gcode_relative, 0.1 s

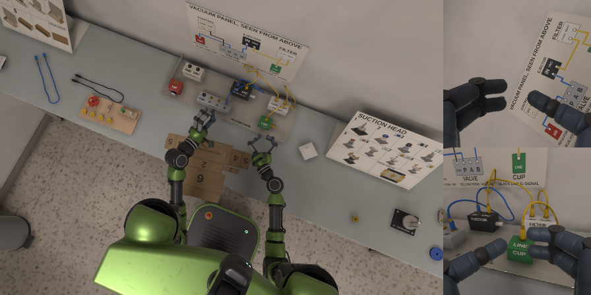R 583 14 110, 96 26 -6, 26 -96 7, 22, tips 0 -20 129, 12 19 130, -12 19 130. L 534 246 324, 84 -16 51, 46 -29 -84, 23, tips 0 20 130, 12 -20 131, -12 -19 131. Base. Camera 170 57 1438, 21 8 -97, 38 -92 0

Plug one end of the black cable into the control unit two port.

T1 G91 G1 X-0.1 Y0.6 Z0.1 A0.0 B0.0 C0.0 S21.8
T2 G91 G1 X-0.1 Y0.7 Z-0.1 A0.0 B0.0 C0.0 S22.9
M100 (base) 0.0 11.3 0.0
